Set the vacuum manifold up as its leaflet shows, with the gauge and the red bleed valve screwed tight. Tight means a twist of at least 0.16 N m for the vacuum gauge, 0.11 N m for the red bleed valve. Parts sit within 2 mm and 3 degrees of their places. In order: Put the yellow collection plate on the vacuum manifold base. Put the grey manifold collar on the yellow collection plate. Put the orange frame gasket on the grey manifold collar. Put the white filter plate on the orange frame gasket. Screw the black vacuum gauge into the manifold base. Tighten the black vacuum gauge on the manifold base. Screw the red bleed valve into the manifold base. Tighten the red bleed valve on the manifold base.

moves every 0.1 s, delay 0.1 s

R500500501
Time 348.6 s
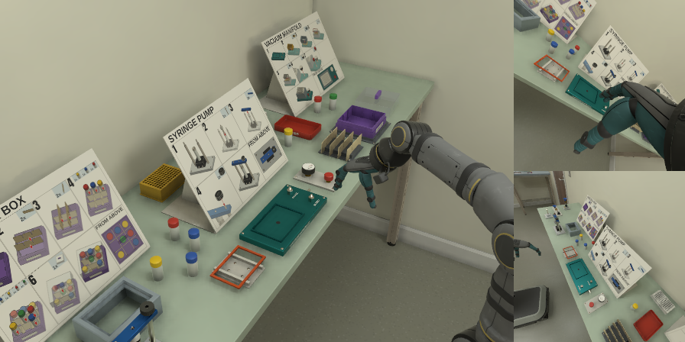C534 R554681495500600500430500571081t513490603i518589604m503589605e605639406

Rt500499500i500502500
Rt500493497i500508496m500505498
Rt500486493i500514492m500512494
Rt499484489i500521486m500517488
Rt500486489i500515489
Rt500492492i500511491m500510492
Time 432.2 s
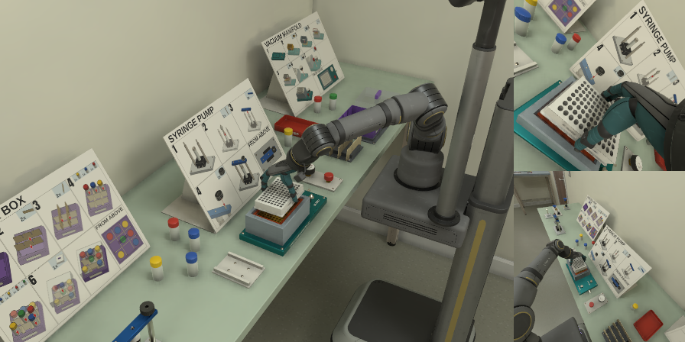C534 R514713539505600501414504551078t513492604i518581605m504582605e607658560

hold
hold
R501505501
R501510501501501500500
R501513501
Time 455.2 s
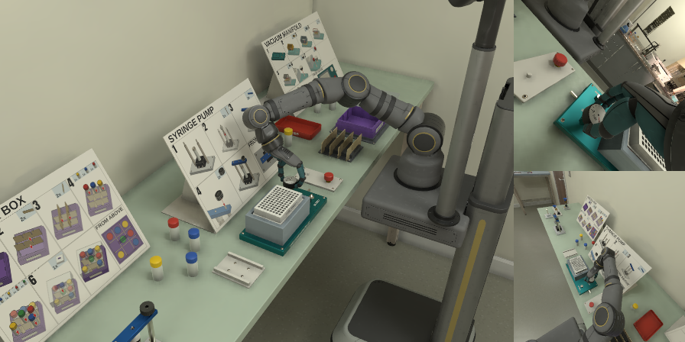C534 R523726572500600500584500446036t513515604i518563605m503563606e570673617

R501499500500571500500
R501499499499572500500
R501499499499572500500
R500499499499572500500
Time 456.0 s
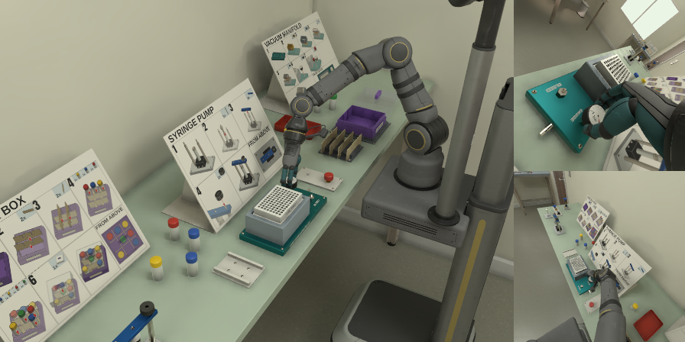C534 R524726571500600500462500407036t512514604i518562605m503562606e600647621

R499500502500559501500
R499499501500550501500
R500499501500544501500
R500499501500542500500
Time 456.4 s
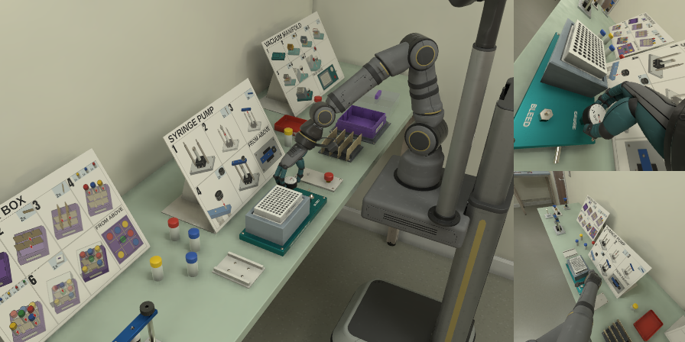C534 R523726571501600500409501459036t512515604i518563605m503563606e611641605

R500499501500543500500
R499499501501544501500
R499499502501549501500
R498499502502557501500
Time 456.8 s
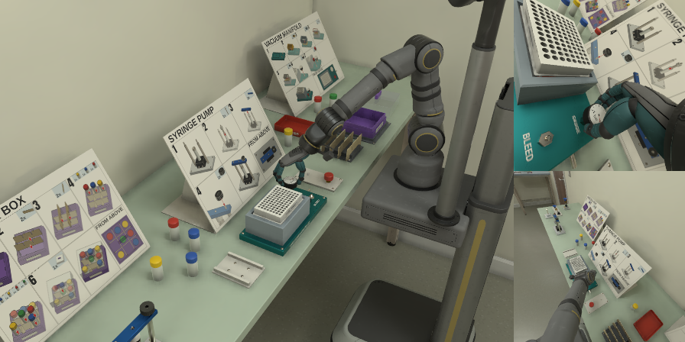C534 R523726571502600499400502503036t512516604i518563605m503564606e612640600

R498499502502564501500e465512484
R498499502502569501500t500508499
R499499503502571501500
R500499503502571500500
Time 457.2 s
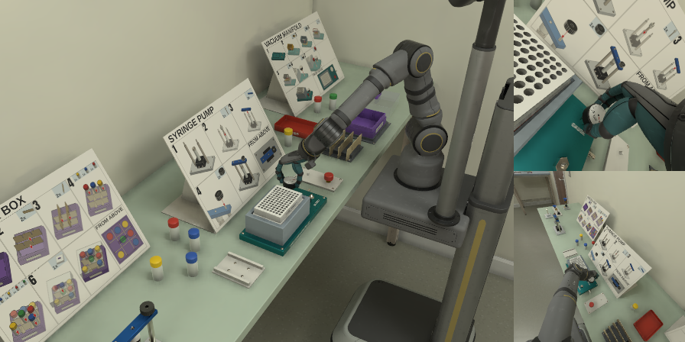C534 R522726571501600498421502561036t512515604i518563605m503564606e603643597

R500499503502571500500
R501499503502571499500
R501499502501571499500
R502499502501570499500t502510498
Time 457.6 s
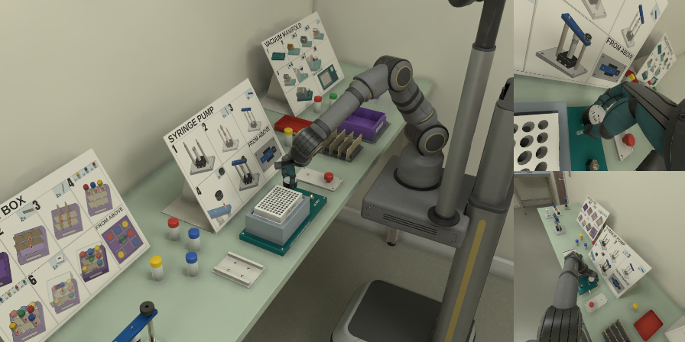C534 R522726572499600499485501599036t511514604i518562605m503563606e589652590

R502499502501557499500
R501499501501537500500
hold
R501499500500506500500t501506500i500496500m500496499
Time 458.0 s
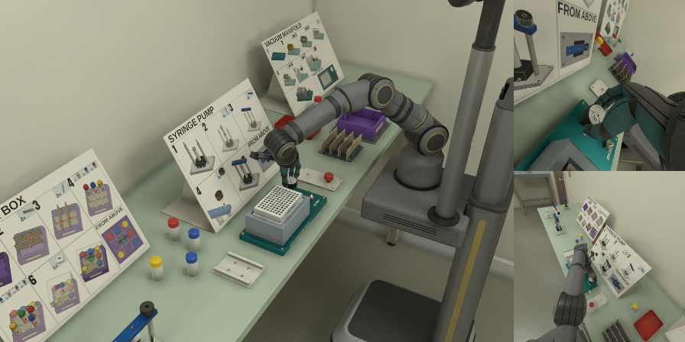C534 R522726572500600500548500588036t512514604i518562605m503563606e579662586

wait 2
Rt500507499i500495499
R500499501t500503499i500498499m500498499
R500498501t500499500i499500500m500501500
R500499501i500501500
R500500501500496500500t500498500i500502500m500501500
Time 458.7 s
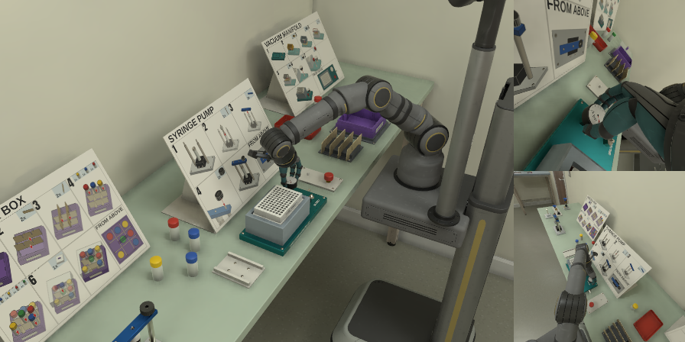C534 R522726572500600500552500585038t513514604i518563605m503564606e578663586

R500501500500479500500t500498500i500502500m500502500
R500501500500459500500t500496500i500503500m500503500
R500500500500442500500t500493500i500508500m500508500
R501499499500433500500t500495500i500507500
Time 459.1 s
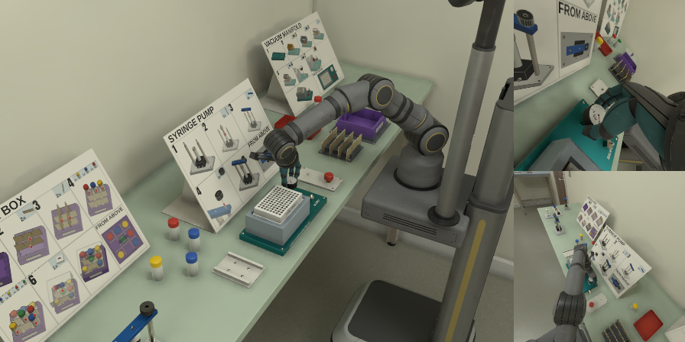C534 R522726572500600500544500590042t513512605i518565605m503566606e580660586

R501498499500430500500m500504500
R501499499500429500500
R502499499500430500500
R502499499500430500500m500500499
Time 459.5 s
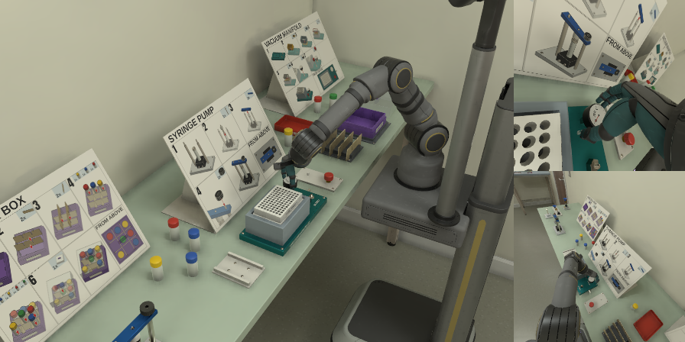C534 R522726572500600500468500595054t512506605i518573605m503573606e592649590

R502499500500430500500
R502499500500430500500
R502499501499436500500
R502499501499443500500
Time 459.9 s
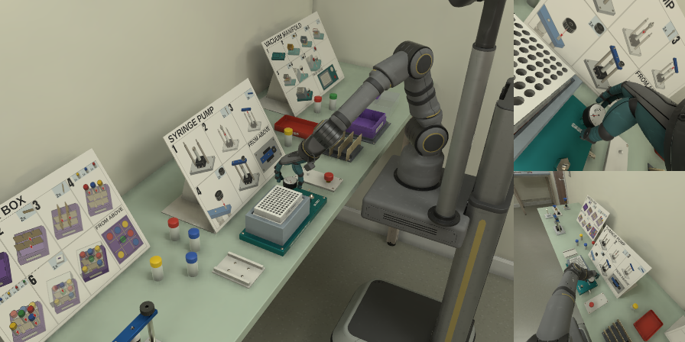C534 R523726571501600500412501547054t512506605i518573605m503573605e606642597

R502499501499450501500
R500499501499455501500
R499498502499459502500
R498498502499461501500
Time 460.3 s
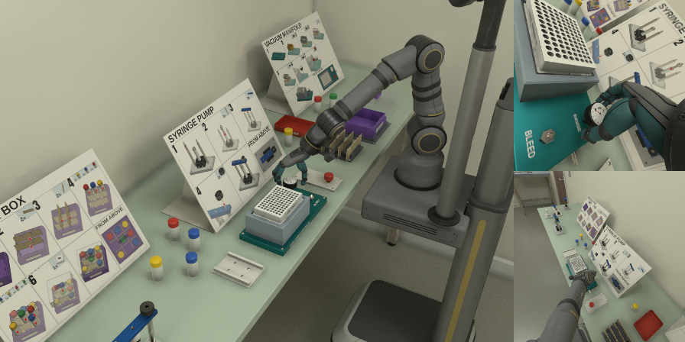C534 R524727571502600500400502497054t512506605i518573605m503573605e613640600

R498499502499459501500e488503520
R499499502499452501500
R499498501499445501500
R500497501498438501500
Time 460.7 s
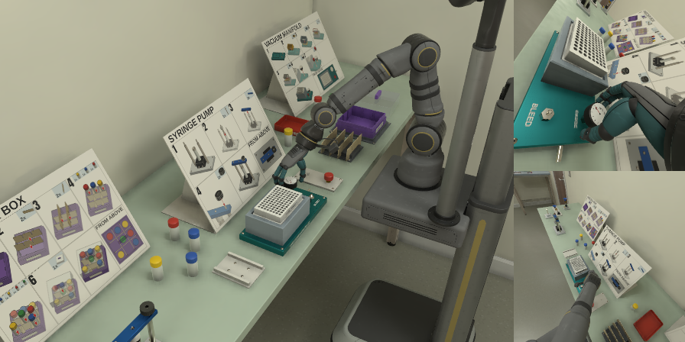C534 R524727571501600501410502456054t512506605i518573605m503573605e610641605

R500497501498433500500
R500497502498430500500
R500499503499429500500
R500500504499429500500
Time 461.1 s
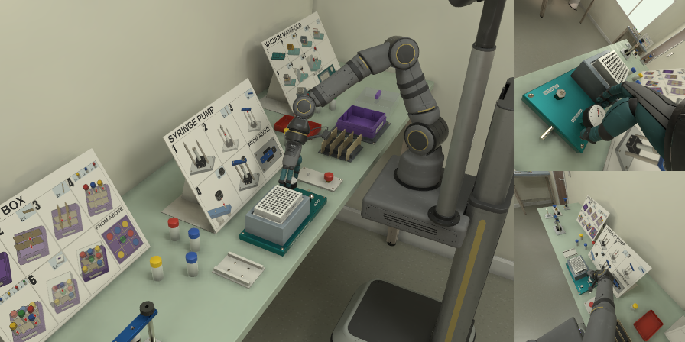C534 R524726571500600501463501407054t512506605i518573605m503573605e599647618

R500501504500429500500
R500501504500429499500
R499501504501429499500
R499501503501430499500
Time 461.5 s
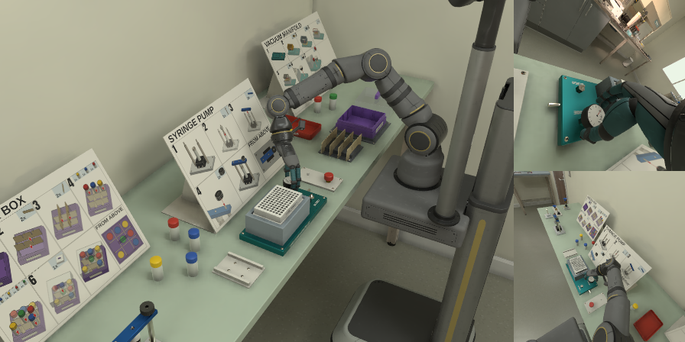C534 R524726572499600500537500407054t512506605i518573605m503573605e582660622

R499501503501433500500
R500501502501451499500
R500500501501471499500
hold
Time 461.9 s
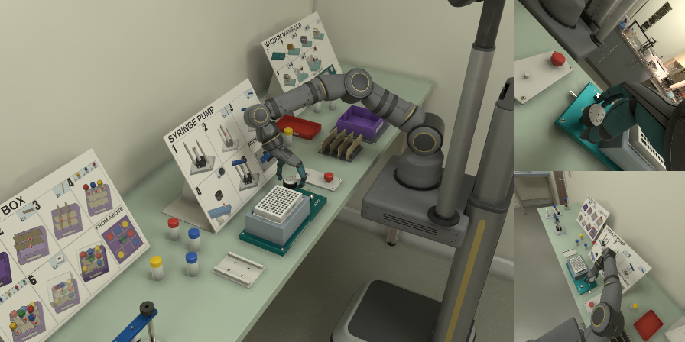C534 R523726573500600499589500454054t512506605i518573605m503573605e570672614

hold
hold
hold
Rt500503500i500498500m500497500
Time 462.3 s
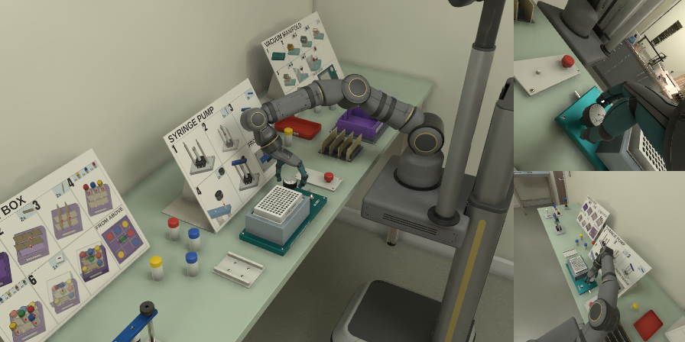C534 R523726573501600500593500463054t512506605i518573605m503573605e568674611

Rt500505500i500495500m500495500
hold
Rt500504500i500495500m500495500
Rt500504500i500495500m500495500
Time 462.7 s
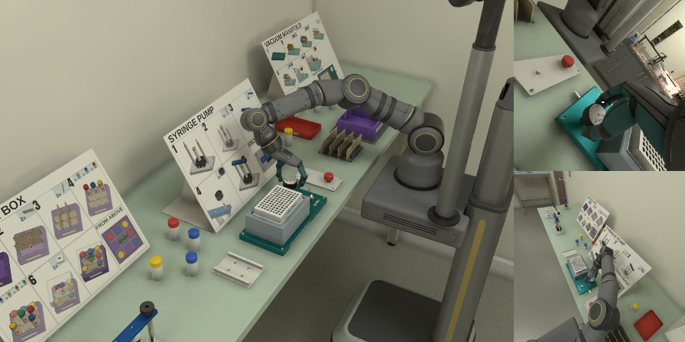C534 R523726573501600500593500463046t513510605i518569605m503569605e568674611

Rt500504500i500495500m500495500
Rt500504500i500495500m500495500
Rt500504500i500499500m500501500
Rt500503500i500498500m501500500
Rt501507499i500495499m501498499
Rt501510498i499492498m500495499
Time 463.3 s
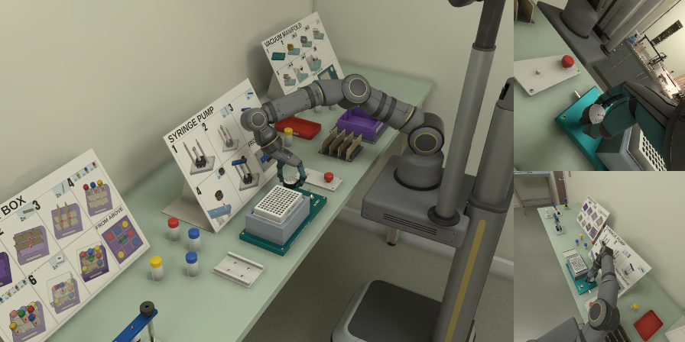C534 R523726573500600500593500463038t513514605i518564606m503565605e569674611

Rt500506499i499495499m500497499
R501499501500503500500
R501499501500520501500
R501499500500541501500
R502499500500558501500
R502499500499567500500t501507499i500495499m500497500
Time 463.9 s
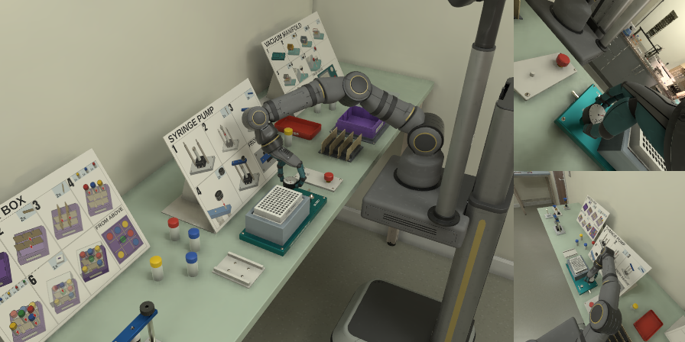C534 R523726573500600501586501450037t512514604i518563605m503564605e570671614

R501499499499570500500t501509499i500494499
R501499499499571500500t501510498
R500499499499572500500m500497499
R500499499499572500500t501512498i499493499m500496499
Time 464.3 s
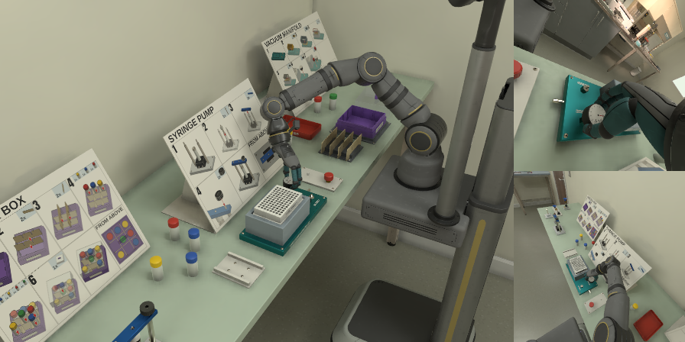C534 R524726572500600501533501405037t513514604i518563605m503564605e583659623

R500499499499571500500
R500499500500571500500
R499500501500569500500
R499500501500567500500
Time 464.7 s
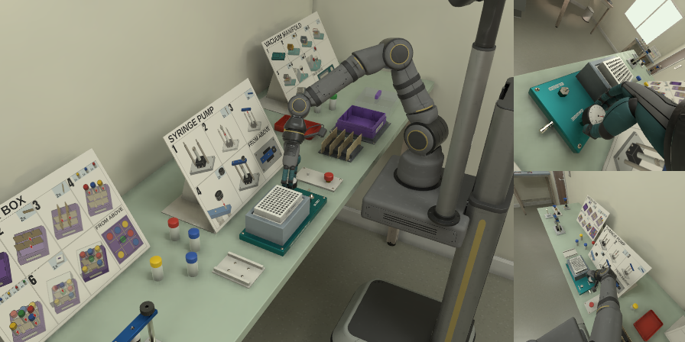C534 R524726571501600500458500409036t512514604i518562605m503563605e599646618

R499500501500559501500
R499499501500550501500
R499499501500543501500
R499499501500540501500
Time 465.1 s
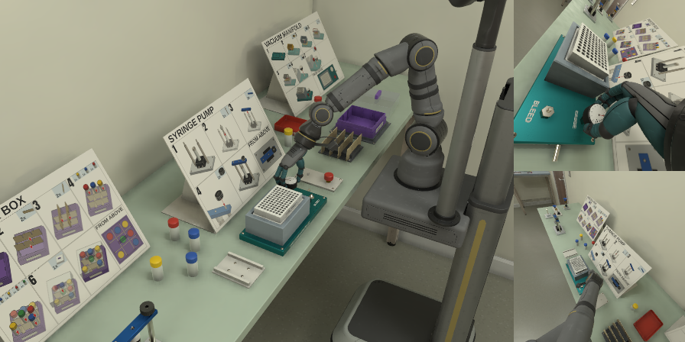C534 R523726571501600500411501454036t513515604i518563605m503564605e611641605

R499499501500540500500
R499499501501542501500
R498499502501544501500e492502488
R498499502502551501500t502509499i500491499m500493499
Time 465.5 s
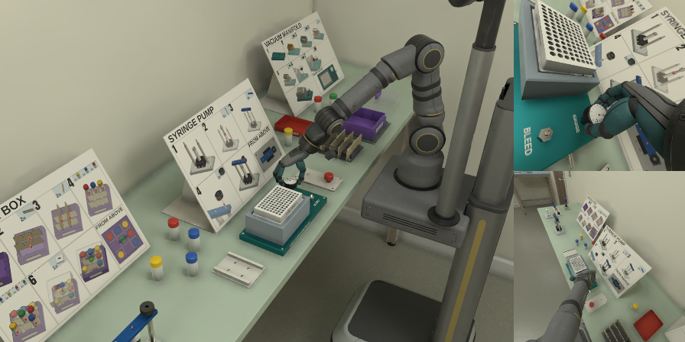C534 R523726571502600499400502495036t512516604i518564605m503565605e612640600

R498499502502559501500
R498499503502566501500
R498499503502570501500
R499499503502571500500
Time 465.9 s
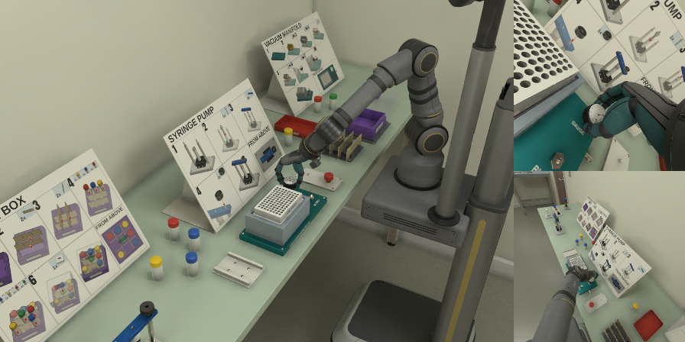C534 R523726571501600498410502543036t513516604i519563605m503564605e607642596

R499499502502571500500
R500499502502570500500
R501500502501570500500t500511498i499494499m501496499
R501500503501570500500
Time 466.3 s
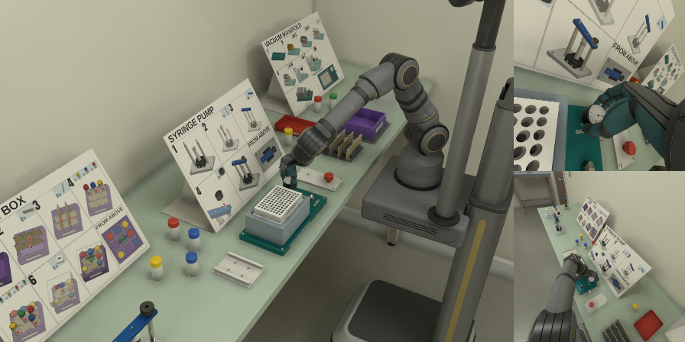C534 R522726572500600499472501596035t513515605i519562605m503563605e593650589

R501500502500568499500
R501499502501551499500
R501499501501531499500
hold
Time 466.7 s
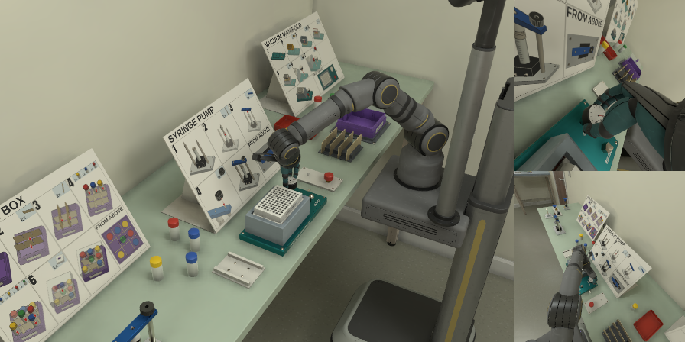C534 R522726572500600500542500591036t513515605i519562606m504564605e581660584

R501499501500504500500t500507499i499495499m500496499
Rt500508499
Rt500509499i499494499
Rt500508499i499495499
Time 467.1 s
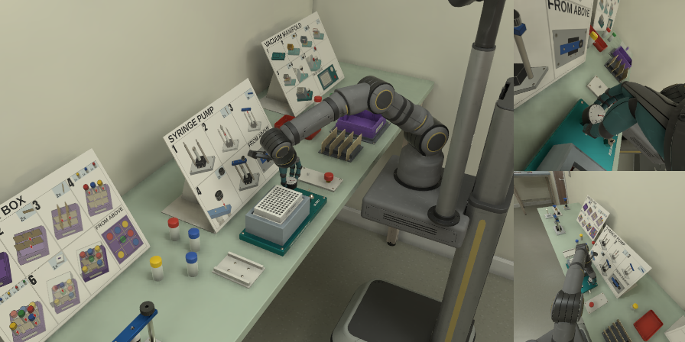C534 R522726572500600500552500585036t513514605i518562605m503564605e579663584

Rt500503500i500498500m500499500
R501498500t500499500i500501500m500501500
R501499500t500499500i500501500
R500500500500498500500t500498500i500502500m500502500
R500501500500482500500t500498500i500502500m500503500
R500501500500461500500t500495500i500506500m500505500
R500500500500443500500t500494500i499509500m500507500
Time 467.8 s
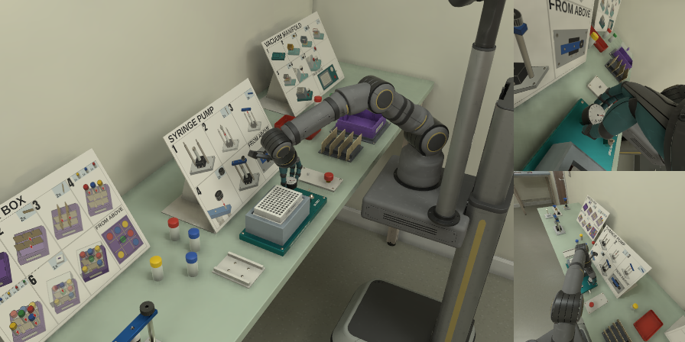C534 R522726572500600500549500587041t513512605i519565606m503566606e579662584

R501499500500434500500i499506500m500505500
R501499500500430500500
R501499499500429500500
R501499499500429500500
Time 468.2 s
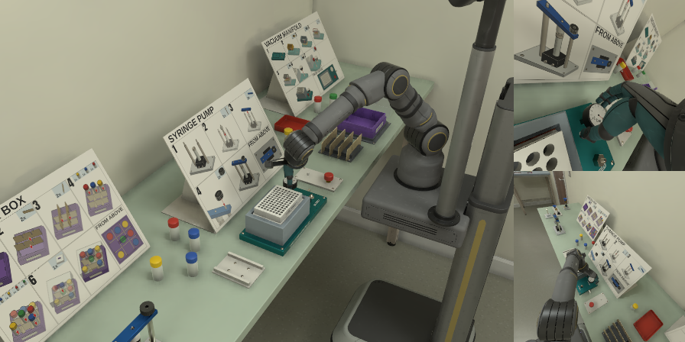C534 R522727572500600500497500600053t513507605i518572606m503572606e590652587

R502499499500430500500
R502499499500430500500
R503499500500431500500
R502499500499436500500
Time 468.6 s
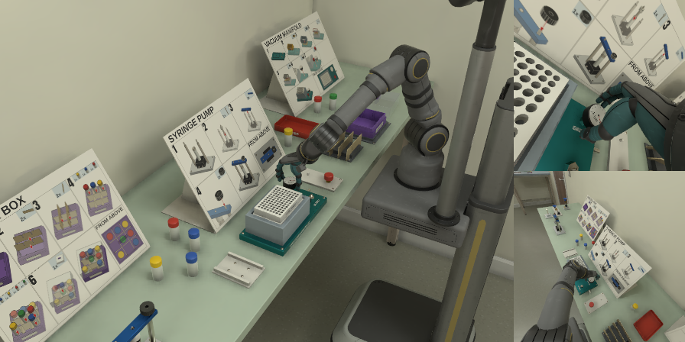C534 R522727571501600500423500564054t513506605i518572606m503573606e603643594

R502499501499444500500
R501499501499451501500
R500499502499456501500
R499498502499460501500
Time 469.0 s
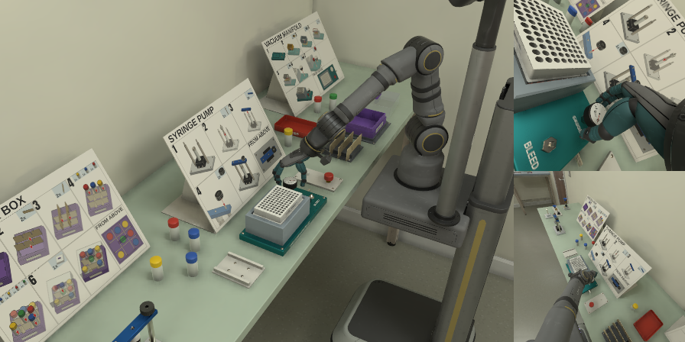C534 R524727571502600500400502505054t513506605i518572606m503573606e612640599

R499498502499462501500
R499498502499463501500
R499499502499458501500
R499499501499451501500
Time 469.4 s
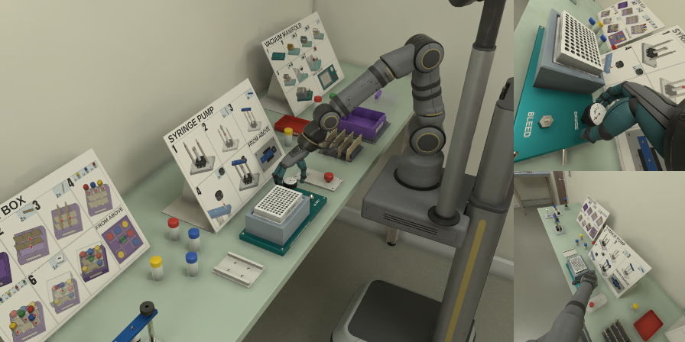C534 R524727571501600500405501469054t513506605i518572606m503573606e612640602

R499498500499444501500e471510528
R499498500498437501500
R500498501498433501500
R501498503498430500500
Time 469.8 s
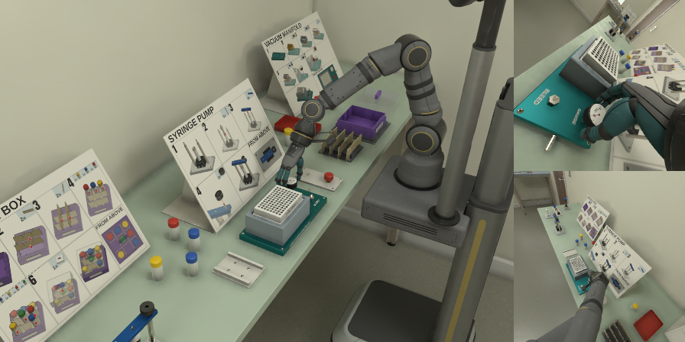C534 R524727571501600501432502427054t513506605i518572606m503573606e605643608

R501499504499429500500
R500500504500429500500
R500501504500429500500
R499501504500429500500
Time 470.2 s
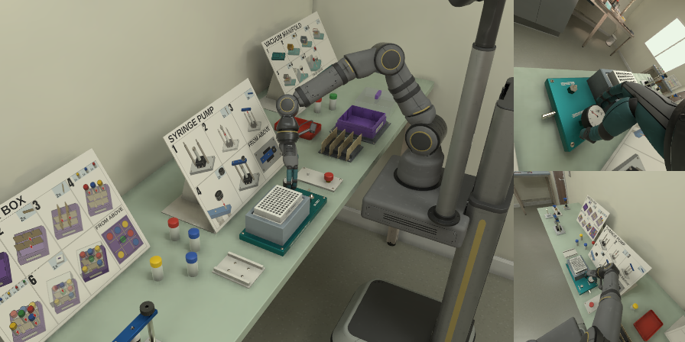C534 R524726571500600500508500400054t513506605i518572606m503573606e589652617

R499501504501430500500
R499501503501430500500
R499501503501439499500
R500500501501459499500
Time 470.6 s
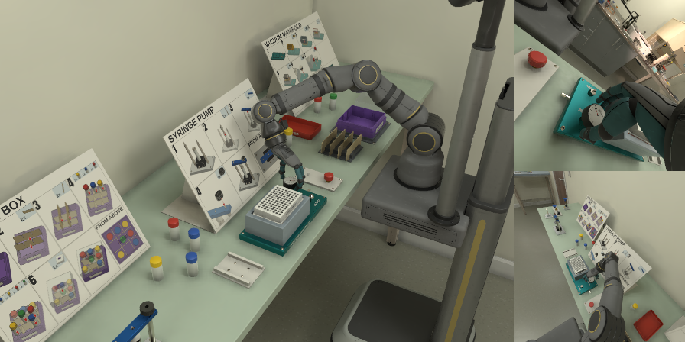C534 R523726572499600499568500426054t513506605i518572606m503573606e575665614

R500500501
R501499501501492500500
hold
R500499501
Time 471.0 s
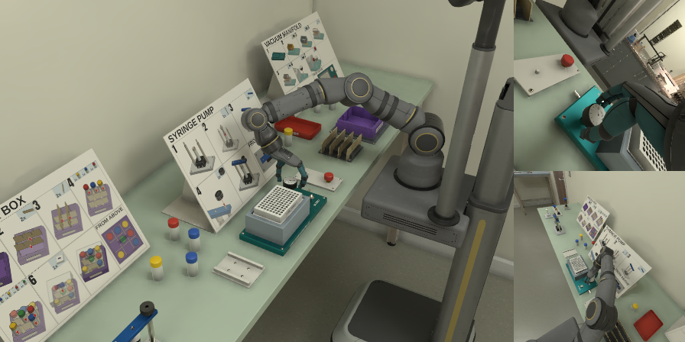C534 R523726573500600500593500463054t513506605i518572606m503573606e570671609

hold
hold
hold
Rt500504500i500497500m500495500
hold
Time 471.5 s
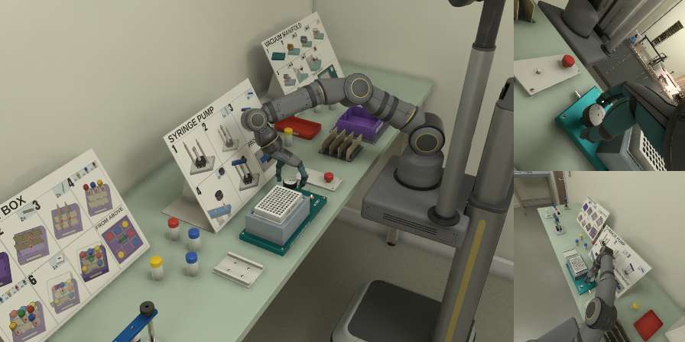C534 R523726573500600500593500464054t513506605i518572606m503573606e570671608

Rt500504500i500496500m500495500
Rt500504500i500496500m500495500
Rt500504500i500496500m500494500
Rt499504500i500495500m500494500
